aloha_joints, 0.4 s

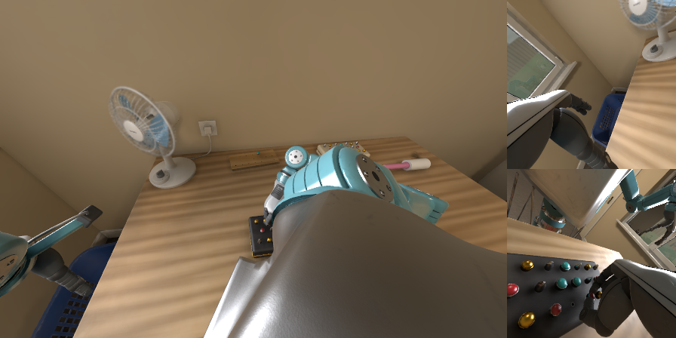R joints -46 31 52 126 96 -88 -83, 179 -392 54, 2 6 -100, 36 93 6, 3, tips 18 34 106, 18 58 108, 6 45 63. L joints 79 2 -66 107 34 -115 78, 471 -43 225, 0 0 -100, -100 0 0, 96, tips 15 12 123, 21 -106 124, 4 -106 125. Torso joints 251. Base. Head -68 42. Camera 123 -78 562, 28 -69 -67, -93 -38 0
[1.381, 0.036, -1.156, 1.868, 0.585, -2.012, 1.363, 1.00, 0.015, 0.012, 0.123, 0.021, -0.106, 0.124, 0.004, -0.106, 0.125, -0.804, 0.539, 0.900, 2.201, 1.676, -1.529, -1.445, 0.03, 0.018, 0.034, 0.106, 0.018, 0.058, 0.108, 0.006, 0.045, 0.063, 0.251, 0.000, 0.000, 0.000, -1.182, 0.730]

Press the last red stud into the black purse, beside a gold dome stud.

[1.381, 0.036, -1.156, 1.868, 0.585, -2.012, 1.363, 1.00, 0.015, 0.012, 0.123, 0.021, -0.106, 0.124, 0.004, -0.106, 0.125, -0.798, 0.538, 0.887, 2.187, 1.666, -1.524, -1.457, 0.00, 0.018, 0.038, 0.104, 0.019, 0.053, 0.105, 0.006, 0.045, 0.063, 0.251, 0.000, 0.000, 0.000, -1.180, 0.731]
